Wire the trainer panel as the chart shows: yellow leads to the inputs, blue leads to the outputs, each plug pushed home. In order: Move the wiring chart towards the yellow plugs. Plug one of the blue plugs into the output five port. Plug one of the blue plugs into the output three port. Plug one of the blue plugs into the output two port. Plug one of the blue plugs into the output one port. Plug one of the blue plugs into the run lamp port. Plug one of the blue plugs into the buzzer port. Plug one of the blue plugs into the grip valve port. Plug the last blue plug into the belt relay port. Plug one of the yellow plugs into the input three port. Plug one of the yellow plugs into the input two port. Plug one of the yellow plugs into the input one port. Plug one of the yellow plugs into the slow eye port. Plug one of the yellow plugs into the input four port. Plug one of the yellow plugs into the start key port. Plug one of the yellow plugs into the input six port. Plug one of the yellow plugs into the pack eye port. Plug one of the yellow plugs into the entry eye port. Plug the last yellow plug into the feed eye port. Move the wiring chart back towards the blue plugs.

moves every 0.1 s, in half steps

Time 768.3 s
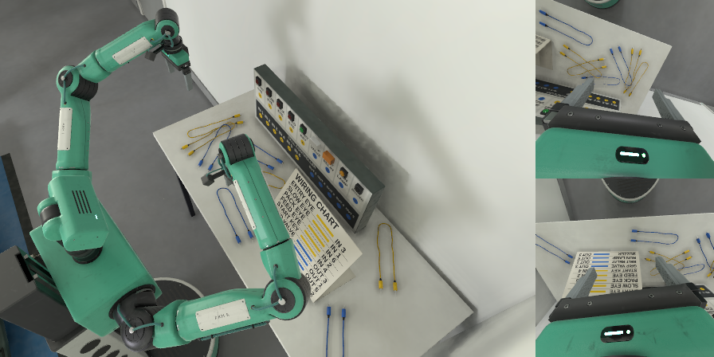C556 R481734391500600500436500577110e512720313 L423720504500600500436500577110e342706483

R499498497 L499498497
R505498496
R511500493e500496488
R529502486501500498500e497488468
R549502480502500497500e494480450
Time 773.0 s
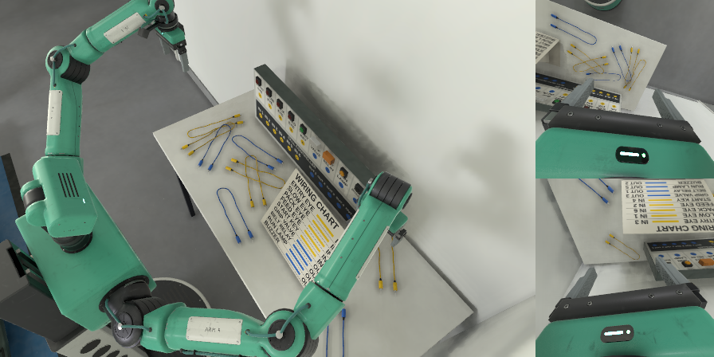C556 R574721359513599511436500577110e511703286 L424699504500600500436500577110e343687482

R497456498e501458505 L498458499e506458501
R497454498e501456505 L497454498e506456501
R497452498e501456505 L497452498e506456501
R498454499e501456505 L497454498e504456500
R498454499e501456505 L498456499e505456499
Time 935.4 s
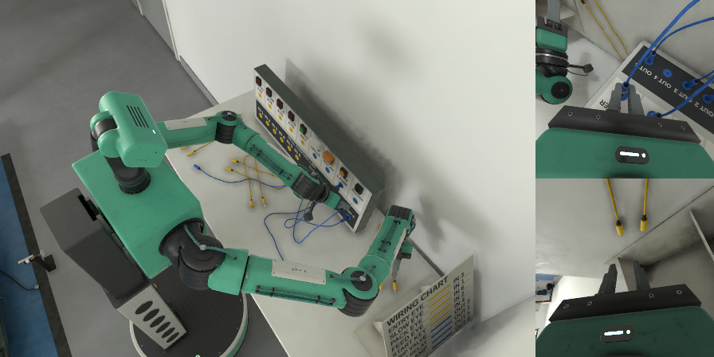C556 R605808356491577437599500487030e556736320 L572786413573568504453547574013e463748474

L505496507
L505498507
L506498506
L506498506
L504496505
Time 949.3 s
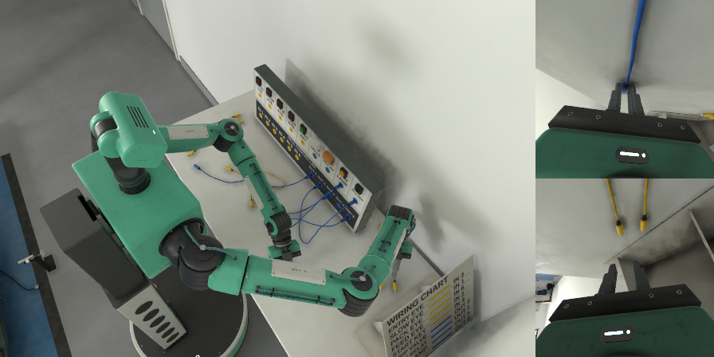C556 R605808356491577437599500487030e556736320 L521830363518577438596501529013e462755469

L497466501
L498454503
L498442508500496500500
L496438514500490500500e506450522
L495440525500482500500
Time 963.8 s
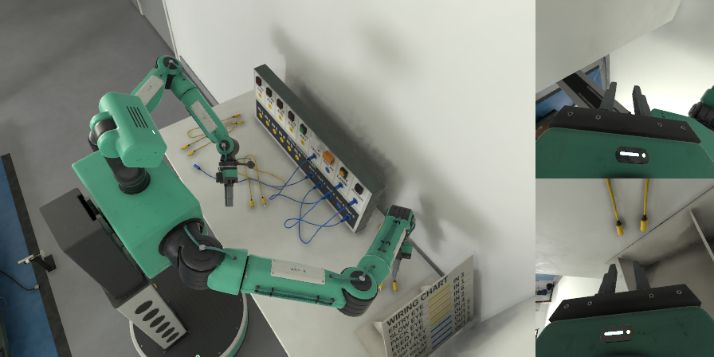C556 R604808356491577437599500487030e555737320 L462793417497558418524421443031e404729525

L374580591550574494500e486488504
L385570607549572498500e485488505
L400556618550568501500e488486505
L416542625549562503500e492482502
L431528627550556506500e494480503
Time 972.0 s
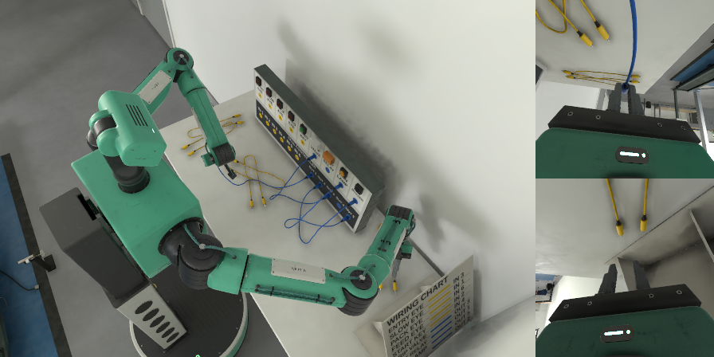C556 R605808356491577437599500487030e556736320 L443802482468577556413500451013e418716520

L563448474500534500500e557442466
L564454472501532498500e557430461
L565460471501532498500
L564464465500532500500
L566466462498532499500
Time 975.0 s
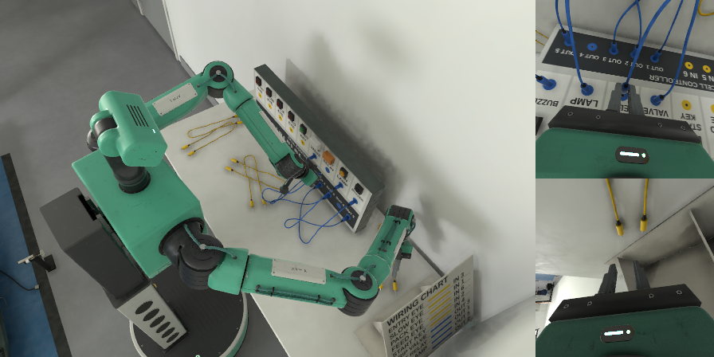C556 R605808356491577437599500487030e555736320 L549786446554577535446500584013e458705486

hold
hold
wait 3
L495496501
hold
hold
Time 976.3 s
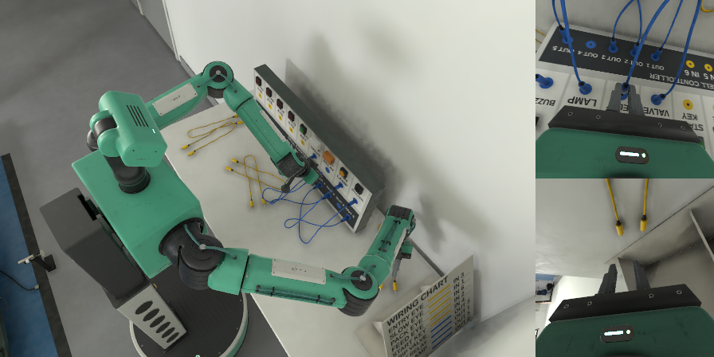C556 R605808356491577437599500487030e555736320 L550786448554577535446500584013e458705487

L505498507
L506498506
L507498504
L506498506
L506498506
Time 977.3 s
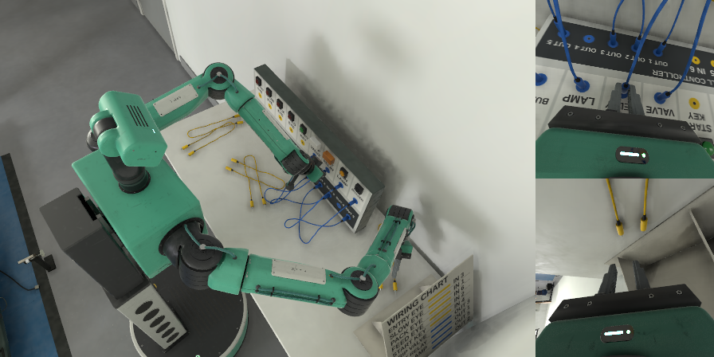C556 R605808356491577437599500487030e555736320 L554786450554577535446500584013e458706486

L501498503
L501498503
L502498504
L502498504
L502498504
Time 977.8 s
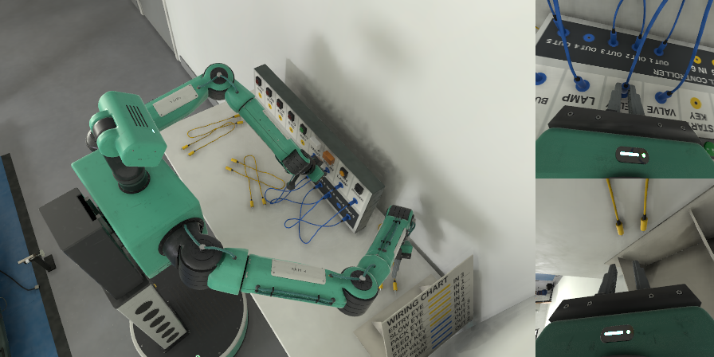C556 R604808356491577437599500487030e555736320 L554786450554577534446500584013e458706486

L504498505
L503498506
L505498507
hold
L508498507
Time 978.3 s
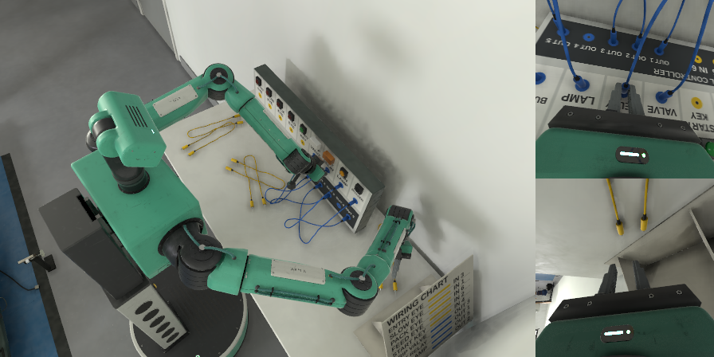C556 R604808356491577437599500487030e555736320 L555786451554577534446500584013e458707486

L509498508
L509500508
L509500508
L508498507
L508498507
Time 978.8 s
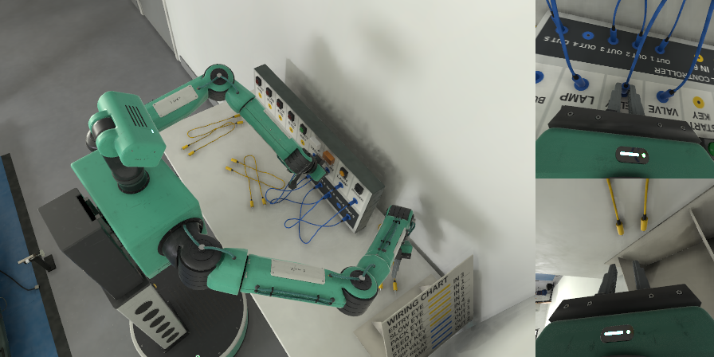C556 R604808356491577437599500487030e555736320 L556786451554577534446500584013e459707486

L508498509
L510498510
L512498511
L499500502500500500500
L499500502501500498500
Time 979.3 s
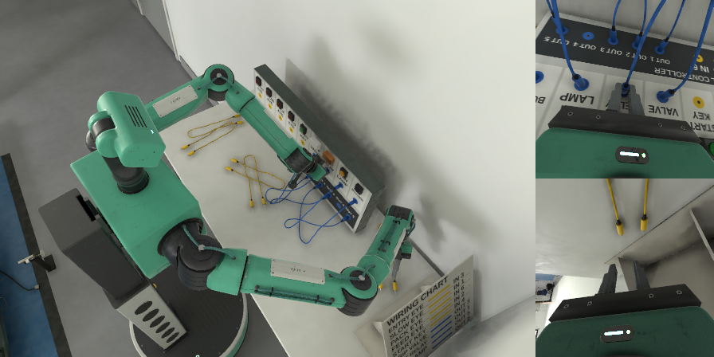C556 R605808356491577437599500487030e555736321 L556786451553577534446500584013e459707486

hold
hold
hold
hold
L497498501
L496498500
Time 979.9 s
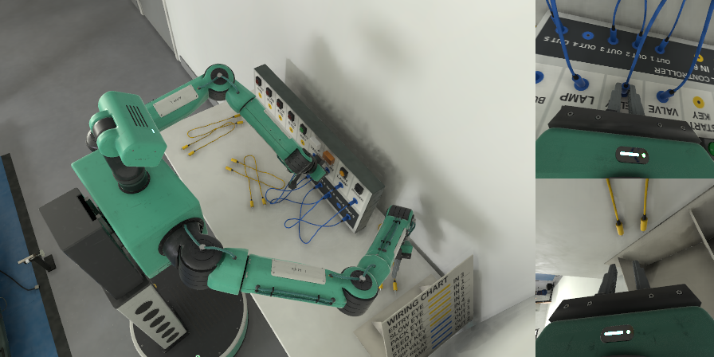C556 R605808356491577437599500487030e556736320 L556786451554577535446500584013e459707486

L494498499
hold
hold
hold
hold
L494498499500500500514
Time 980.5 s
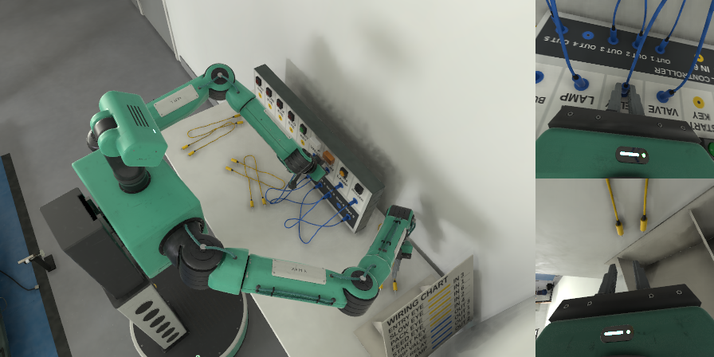C556 R605808356491577437599500487030e556736320 L556786451554577535446500584013e459707486

hold
hold
hold
hold
hold
L495490497
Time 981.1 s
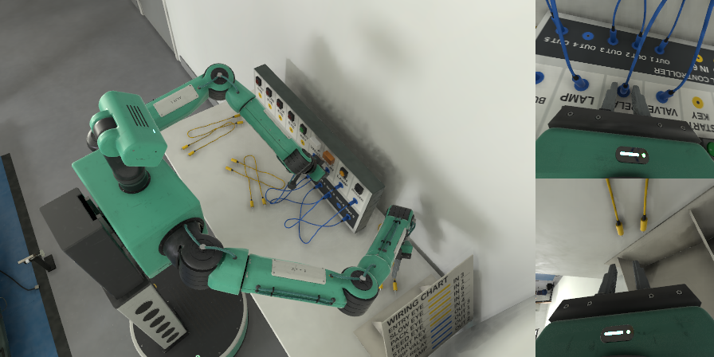C556 R605808356491577437599500487030e555736320 L555786451554577535446500584027e459707486

L491480495
L479466488
L465454480
L451444472
L441446466
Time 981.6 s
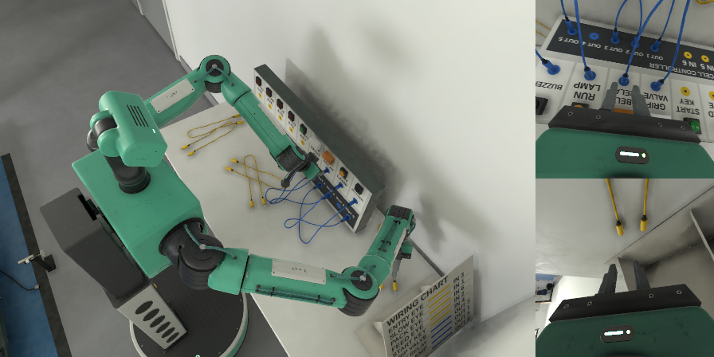C556 R605808356491577437599500487030e555736320 L547776446554577535446500584027e456700487

L436452467500496500500
L436462475500490500500
L437476489500484500500
L438484503500478500504
L437492517500472500500
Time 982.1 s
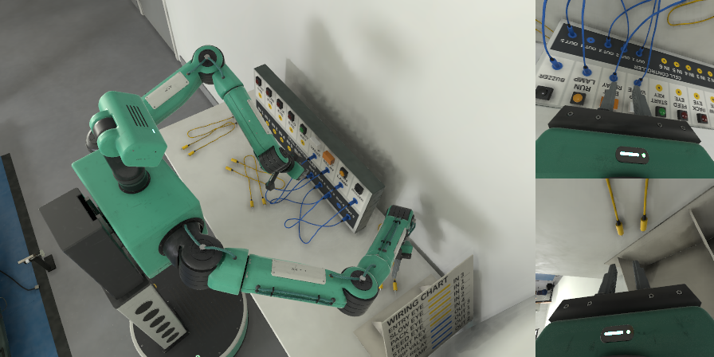C556 R605808356491577437599500487030e556736320 L533769442551576540438500578030e452692489

L439496522500468500500
L439498525500466500500
L439498525500466500500
L439498525502468501500
L438498524502468501500
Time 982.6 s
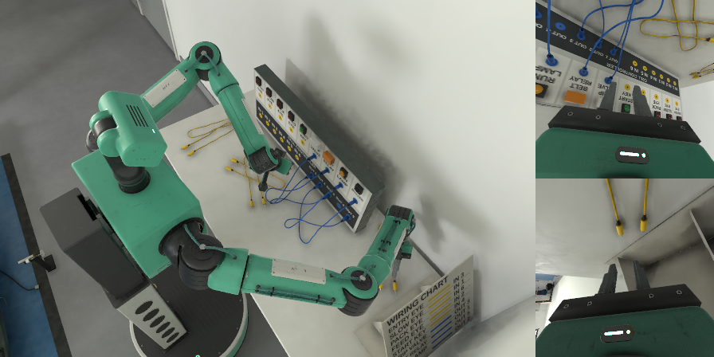C556 R605808356491577437599500487030e556736320 L516768449535576554416500554031e450690491

L438498524500466500503
L439498522500466500500
L440500521499468502500
L440500521499468502497
L442504524500468500500e491500511
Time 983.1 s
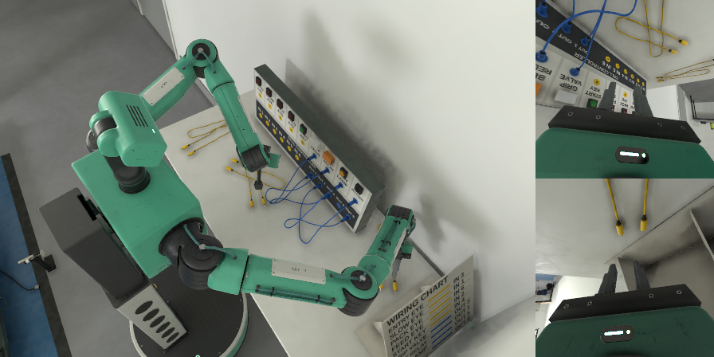C556 R605808356491577437599500487030e555736320 L500768455518577562404500527031e447690494

L447510525500468500500e493492505
L450518527500466500500
L454524527500466500500
L458530529502468501500e496520511
L460534530502468501500e497508505
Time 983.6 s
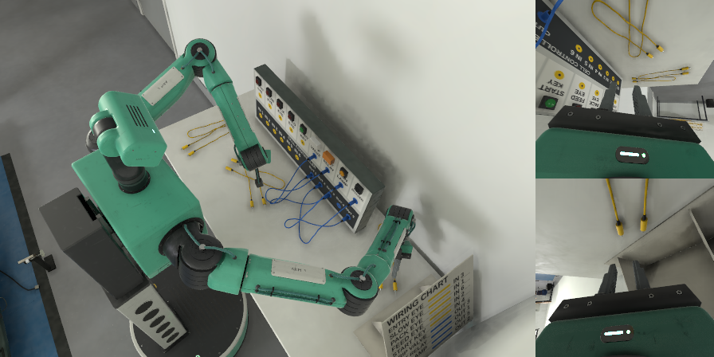C556 R605808356491577437599500487030e555736320 L489775462498576565400500497031e445691497

L462536529500468500500e499498502
L462534529500468500500
L461536531500466500500
L461538531500466500500
L462536529500468500500
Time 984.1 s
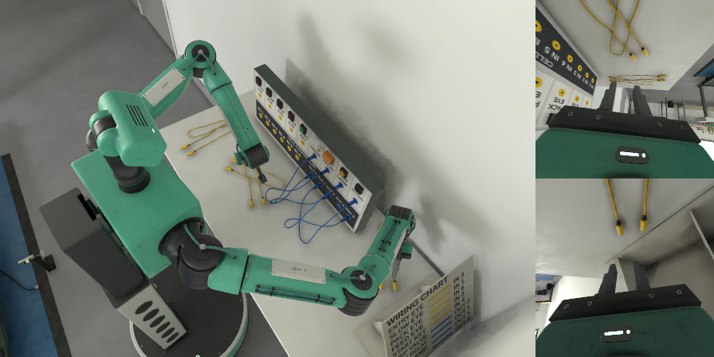C556 R605808356491577437599500487030e555736320 L479785470479576561406500467031e443695500

L462534526500468500500
L462534526500468500500e484524521
L462536526500468500500
L462534526500468500500
L462534526498468499500
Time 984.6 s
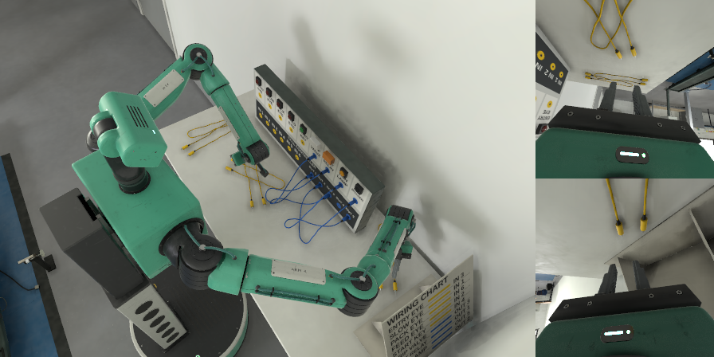C556 R605808356491577437599500487030e556736320 L470795477462576552419500441031e439702506

L462536526498468499500
L463536525500466500500
L464536526500466500500
L464534526500468500500e468540528
L468530523500472500500
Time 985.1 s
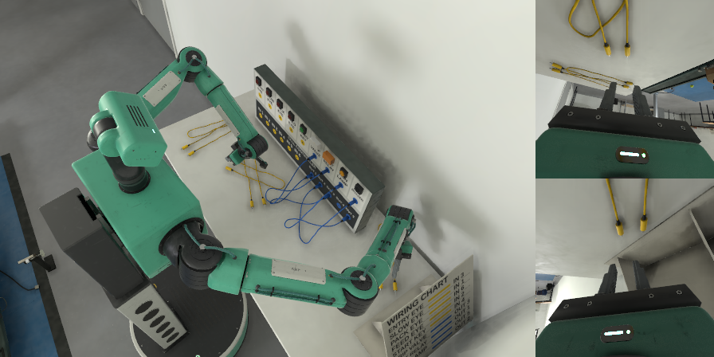C556 R605808356491577437599500487030e555736320 L461804484448576538441500420031e431711513

L472526521501476498500
L480518514501484498500
L487512506500490500500
L494504503
hold
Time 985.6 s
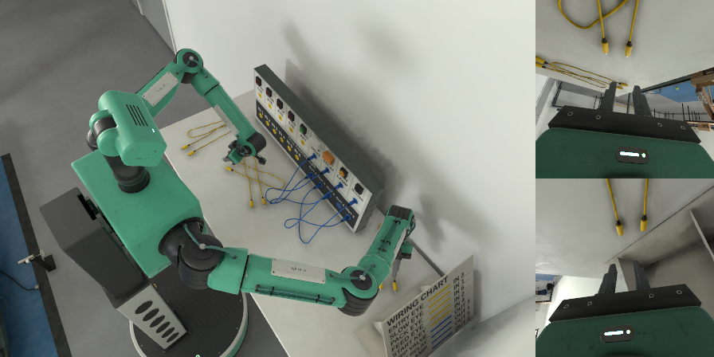C556 R605808356491577437599500487030e555736320 L458808487444576532450500414031e427715516

L497498501
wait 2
L497504501
L497512501
L497524501500498500500
L496534502501496498503
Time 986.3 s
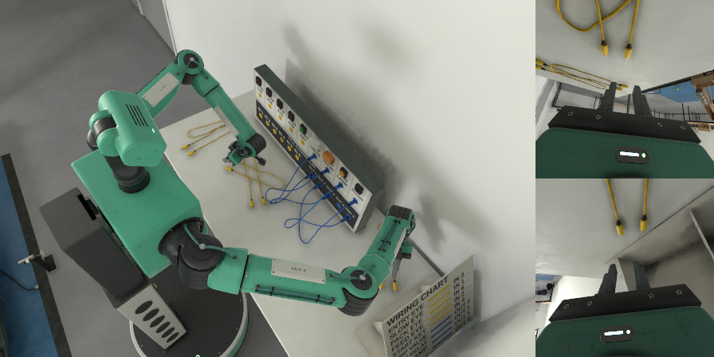C556 R605808356491577437599500487030e555736320 L457811487444576532450500413031e427716516

L496542502
L496546502498498499495
L496548502498498499500
L498548503
L499544502500498500500
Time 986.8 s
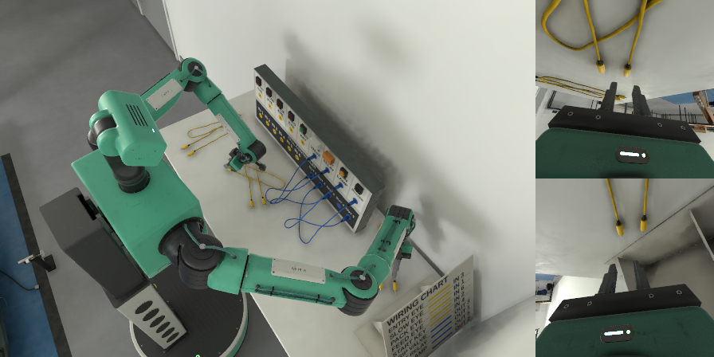C556 R605808356491577437599500487030e555736320 L457823488443577531452500412029e428725515

L499538502
L497526501
L497514501501500498500
L497506501
hold
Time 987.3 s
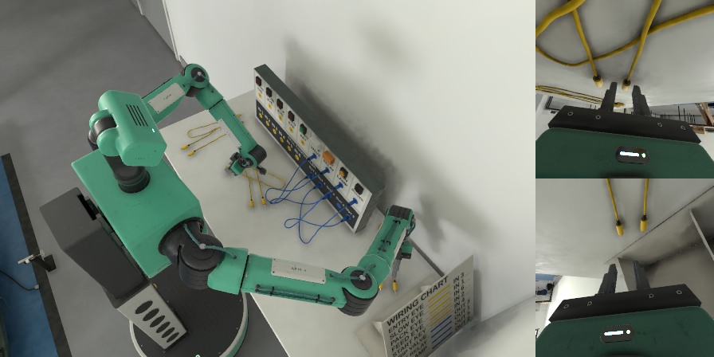C556 R605808356491577437599500487030e555736320 L457830488443576530453500412029e430729514

hold
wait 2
L498502499
hold
L498502499
L497502501
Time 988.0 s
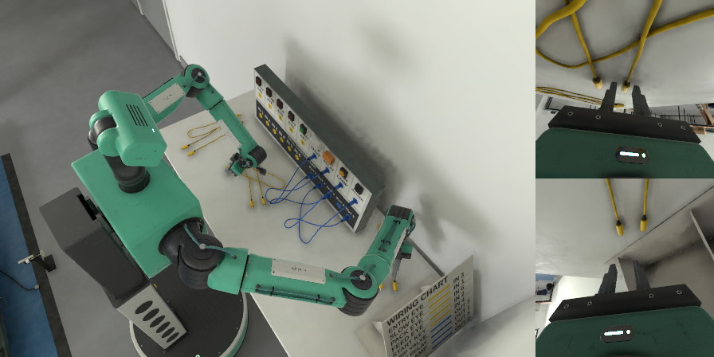C556 R605808356491577437599500487030e555736320 L458830488443577530453500412029e430730514

L497502501
L497502501
L498502499
L498504499
hold
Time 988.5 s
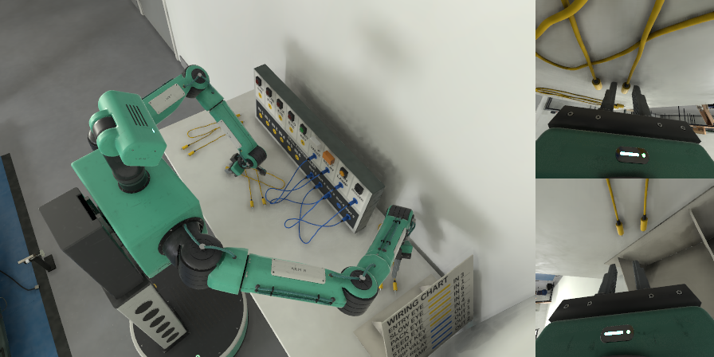C556 R604808356491577437599500487030e555736320 L458831488443576531453500412029e430730514

L497498501
hold
hold
hold
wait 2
L498500499500500500494
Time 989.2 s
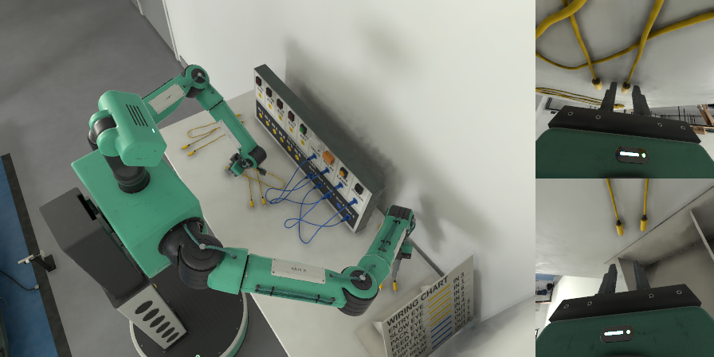C556 R604808356491577437599500487030e555736320 L457831488443577530453500412029e430730514

hold
L497498501
hold
L497498501498500499477
hold
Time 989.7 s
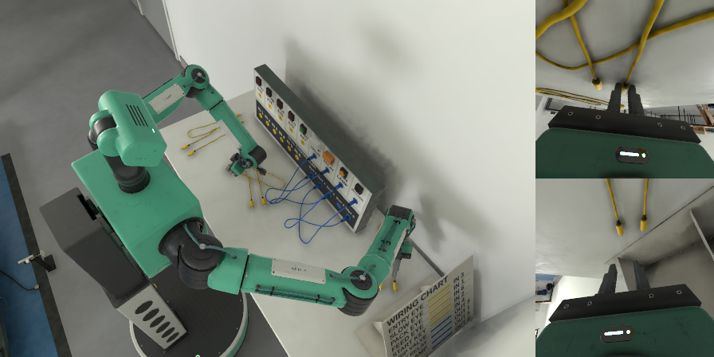C556 R605808356491577437599500487030e555736320 L457831488443577530453500412013e430730514

hold
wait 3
L497494498
L497488498
L497476501
L497466501502500501500
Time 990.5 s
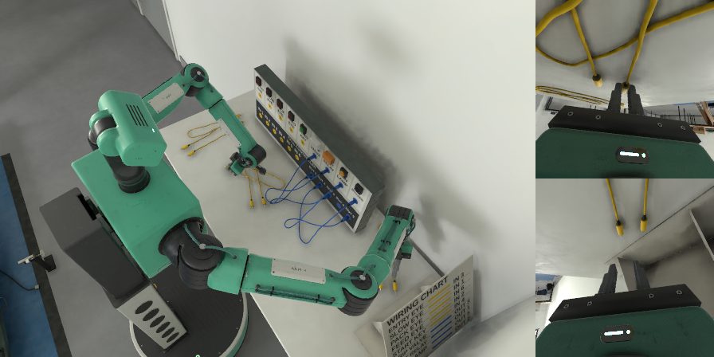C556 R605808356491577437599500487030e555736320 L457828488444577530453500412013e429728514

L498454499502502501500
L503444499500506500500
L506438501500510500500
L511436502500514500500
L516436500500520500500
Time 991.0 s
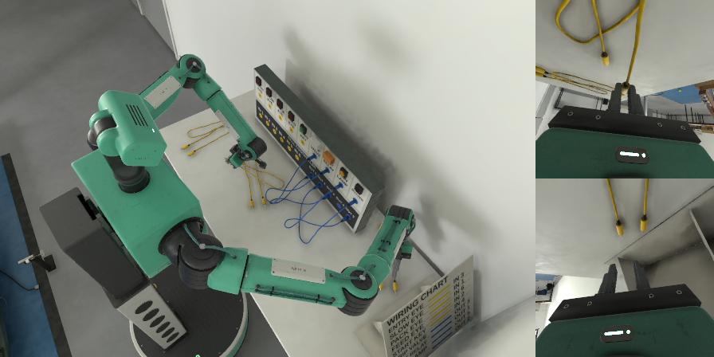C556 R604808356491577437599500487030e555736320 L459814488446577534447500415013e428719516

L521438500502526501500
L525438501502530501500
L526440499500530500500
L526440499500530500500
L526442499500532500500e510452487
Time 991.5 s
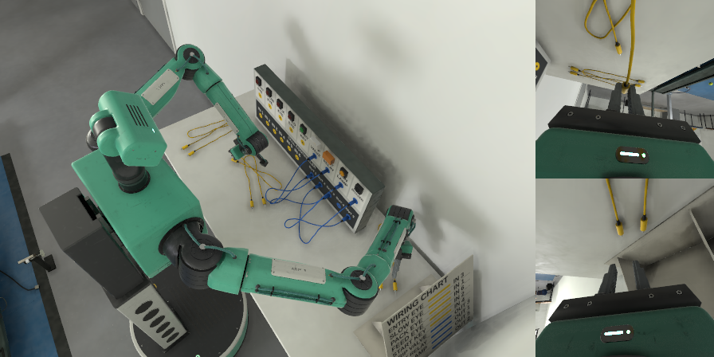C556 R605808356491577437599500487030e555736320 L466798488456576547427500432013e430707514

L529440498500532500500
L527438497500532500500
L527440497500532500500
L527442497500532500500
L529440498500532500500
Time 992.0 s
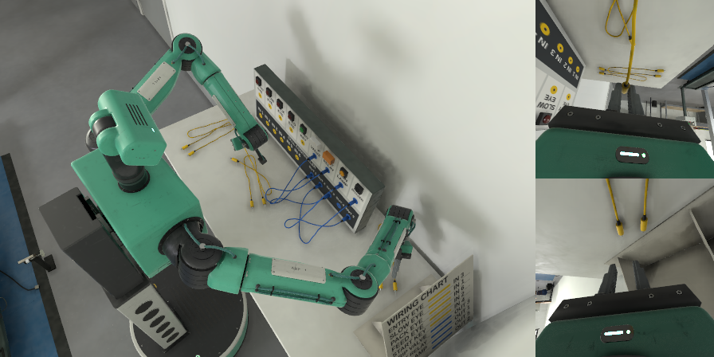C556 R605808356491577437599500487030e555736320 L474783487472576558410500457013e430695511

L529440498500532500500
L526438499500530500500
L526436499501528498500
L526434499501528498500
L528432500500526500500
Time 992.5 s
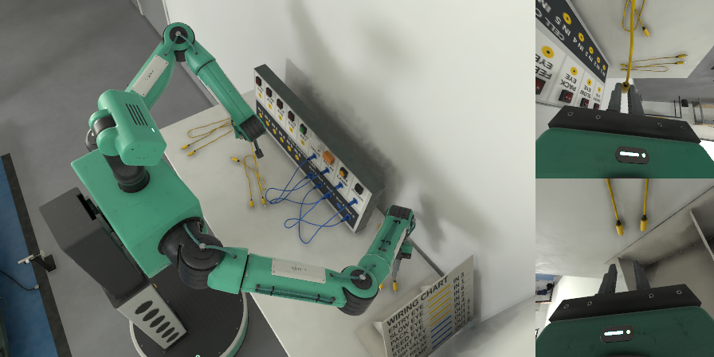C556 R605808356491577437599500487030e555736320 L482766487490576564401501483013e426684509

L529430498500524500500
L529430498500524500500
L529428498500524500500e478462490
L528426500500522500500
L528424500500522500500
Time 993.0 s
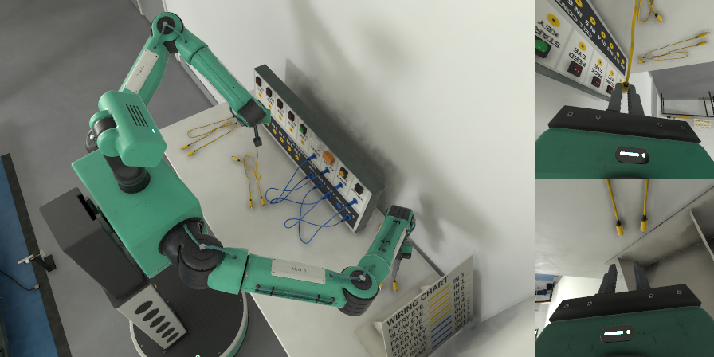C556 R604808356491577437599500487030e555736320 L491747486503576564400500505013e421674507

L526426499500522500500
L526426499499522497500
L526426499499524497500
L526426499500524500500
L529424498500522500500
